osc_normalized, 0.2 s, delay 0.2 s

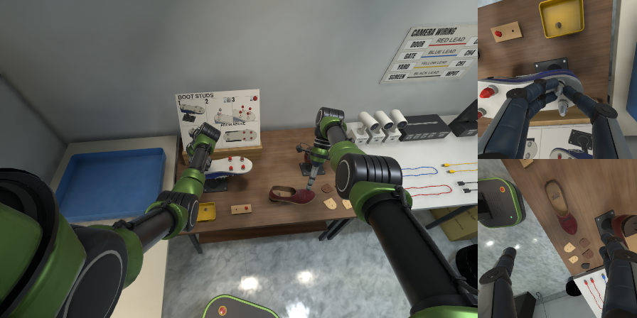R 672 -115 1065, 0 0 -100, 100 0 0, 126, tips 0 -75 146, 12 74 147, -12 74 147. L 629 351 967, 0 -9 -100, -11 99 -9, 6, tips 0 17 145, 12 -7 145, -12 -6 145. Base. Camera 107 23 1817, 58 17 -80, 28 -96 0

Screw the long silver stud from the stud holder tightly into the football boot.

[0.000, 0.000, 0.000, 0.000, 0.000, 0.000, -1.00, 0.000, 0.000, 0.000, 0.000, 0.000, 0.000, 0.000, 0.000, 0.000, -0.005, 0.004, 0.023, 0.012, -0.010, -0.250, 1.00, 0.000, 0.000, 0.000, 0.000, 0.000, 0.000, 0.000, 0.000, 0.000, 0.001, 0.000, -0.001]
